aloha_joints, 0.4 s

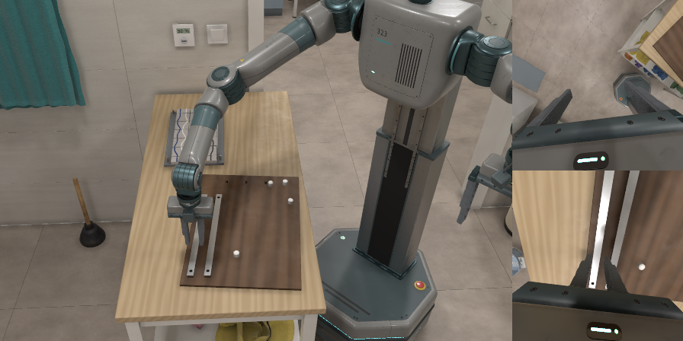R joints 66 24 -85 53 -104 73 -10, 736 -250 60, 0 0 -100, -64 77 0, 31. L joints 86 68 -61 100 93 -115 33, 539 489 476, 0 0 -100, 0 -100 0, 128. Torso joints 895. Base. Camera 1397 626 1262, -56 -52 -65, -68 73 0
[1.499, 1.180, -1.060, 1.748, 1.624, -2.011, 0.573, 1.00, 1.154, 0.423, -1.492, 0.930, -1.823, 1.268, -0.169, 0.24, 0.895, 0.000, 0.000, 0.000]

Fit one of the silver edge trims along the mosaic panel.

[1.499, 1.180, -1.060, 1.748, 1.624, -2.011, 0.573, 1.00, 1.154, 0.428, -1.492, 0.936, -1.824, 1.267, -0.168, 0.24, 0.895, 0.000, 0.000, 0.000]
